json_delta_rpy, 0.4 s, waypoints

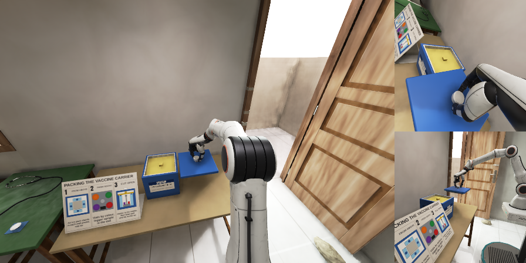R 701 -75 328, -1 0 -100, 86 50 -1, 19, tips 21 39 176, 21 95 177, 9 64 89, -14 61 80, -31 59 72. Base. Camera 29 129 900, 84 -26 -47, -30 -96 0

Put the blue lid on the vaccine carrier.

{"arm": {"position": {"x": 70.4, "y": 126.2, "z": 27.1}, "rotation": {"roll": 0.6, "pitch": -0.3, "yaw": 0.8}, "grip": 0.02, "thumb": {"thumb_x": 2.6, "thumb_y": 27.9, "thumb_z": -8.7}, "index": {"index_x": 4.3, "index_y": -27.6, "index_z": -8.8}, "middle": {"middle_x": 0.0, "middle_y": 0.0, "middle_z": -0.1}, "ring": {"ring_x": -0.2, "ring_y": 0.3, "ring_z": -0.3}, "little": {"little_x": 0.8, "little_y": -0.5, "little_z": 0.3}}, "base": {"forward": 0.0, "left": -0.1, "turn_left": 0.0}}
